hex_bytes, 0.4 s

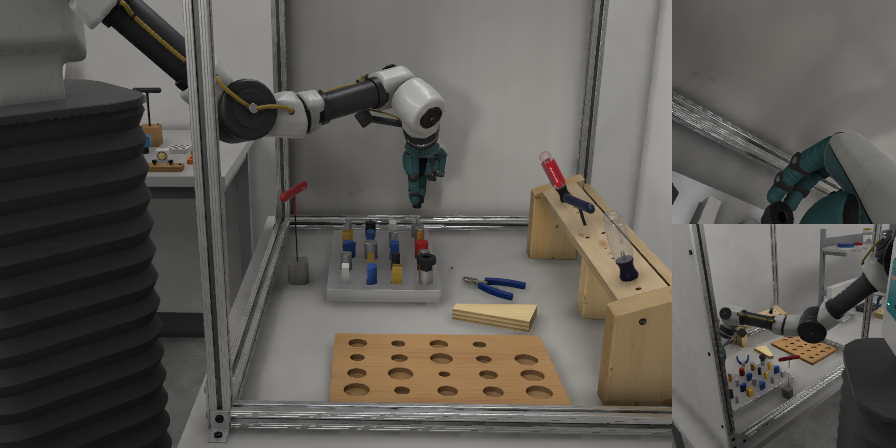R 151 428 1446, 1 100 2, 21 -2 98, 19, tips 15 29 124, 24 62 125, 6 64 125, -10 43 56, -22 42 51. Base. Camera 1315, 0 32 95, 100 1 0

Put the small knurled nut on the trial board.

7E47F28947FB7E6800F50800800800800800800800800800800800800800800800800800800
